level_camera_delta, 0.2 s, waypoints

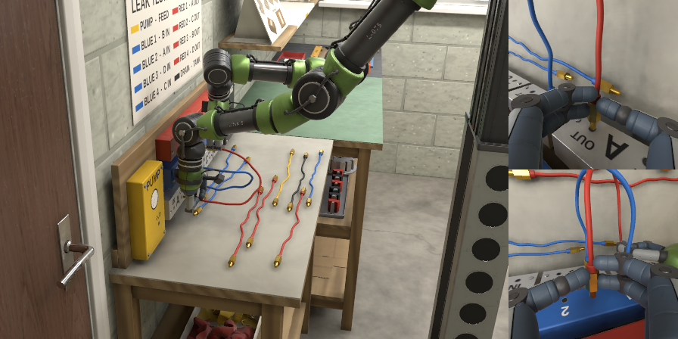R -93 597 1505, -6 97 -26, -11 -26 -96, 4, tips 0 -12 126, 12 9 131, -12 10 131. L -137 705 1419, 8 82 57, -19 57 -80, 2, tips 0 12 128, 12 -4 130, -12 -10 132. Base. Camera 1614, 1 40 92, 100 -2 0

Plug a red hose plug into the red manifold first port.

R501499500500500500496t500508495i500491494m500490494 L503500500500500500498t500492496i500506497m500510494
